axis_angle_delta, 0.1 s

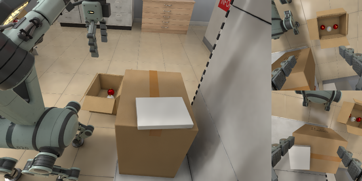R 485 29 888, 0 1 -100, 4 100 1, 116. L 333 437 832, 0 0 -100, 0 100 0, 116. Camera 641 -497 1139, -2 76 -65, 100 6 3

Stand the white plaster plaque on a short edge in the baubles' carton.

right position: 2.1 -0.3 -3.2; rotation: 0.43 0.03 -0.90 8.9
left position: 0.0 0.0 0.0
